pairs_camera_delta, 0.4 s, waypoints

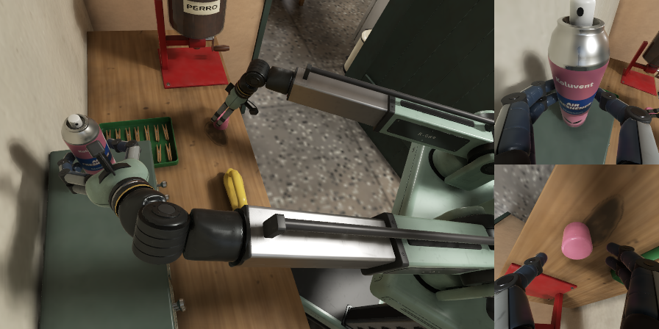R -80 -187 1008, -45 29 84, -50 71 -51, 89, tips 0 -54 145, 12 52 147, -12 52 147. L -270 -19 500, -67 -42 61, 73 -52 44, 50, tips 0 33 145, 12 -34 146, -12 -34 146. Camera 857, 17 -49 -85

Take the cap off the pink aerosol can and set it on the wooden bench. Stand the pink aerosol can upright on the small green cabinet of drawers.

R: position x=+15 y=-18 z=-40 rotation rx=+0.0 ry=+0.1 rz=+0.0 grip=+1 thumb thumb_x=+0 thumb_y=-1 thumb_z=+0 index index_x=+0 index_y=+1 index_z=+0 middle middle_x=+0 middle_y=+0 middle_z=+0 | L: position x=-10 y=+18 z=+14 rotation rx=+0.1 ry=-0.1 rz=-0.4 grip=-15 thumb thumb_x=+0 thumb_y=-27 thumb_z=-9 index index_x=+0 index_y=+22 index_z=-6 middle middle_x=+0 middle_y=+23 middle_z=-6
